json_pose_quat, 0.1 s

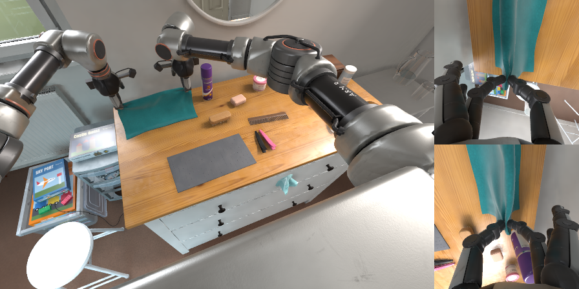R 756 -128 125, 17 1 -99, 99 3 17, 1, tips 0 -11 145, 23 83 143, 0 8 147, -23 83 143. L 748 124 125, 17 1 -99, -99 -4 -17, 1, tips 0 11 145, 23 -82 143, 0 -8 147, -23 -82 143. Base. Head -20 55. Camera 118 -25 629, 54 -20 -82, -35 -94 0
{"right": {"position": [0.756, -0.128, 0.125], "rotation": [0.058, 0.693, 0.716, 0.062], "gripper": 0.001, "thumb": [0.000, -0.011, 0.145], "index": [0.023, 0.083, 0.143], "middle": [0.000, 0.008, 0.147], "ring": [-0.023, 0.083, 0.143]}, "left": {"position": [0.748, 0.124, 0.125], "rotation": [0.061, -0.718, 0.691, -0.057], "gripper": 0.001, "thumb": [0.000, 0.011, 0.145], "index": [0.023, -0.082, 0.143], "middle": [0.000, -0.008, 0.147], "ring": [-0.023, -0.082, 0.143]}, "base": [0.000, 0.000, 0.000], "head": [-0.356, 0.959]}

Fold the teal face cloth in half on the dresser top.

{"right": {"position": [0.773, -0.126, 0.150], "rotation": [0.074, 0.691, 0.715, 0.078], "gripper": 0.000, "thumb": [0.000, 0.009, 0.135], "index": [0.023, 0.081, 0.144], "middle": [0.000, -0.020, 0.130], "ring": [-0.023, 0.081, 0.144]}, "left": {"position": [0.764, 0.124, 0.150], "rotation": [0.077, -0.716, 0.690, -0.073], "gripper": 0.000, "thumb": [0.000, -0.010, 0.135], "index": [0.023, -0.079, 0.144], "middle": [0.000, 0.021, 0.130], "ring": [-0.023, -0.079, 0.144]}}
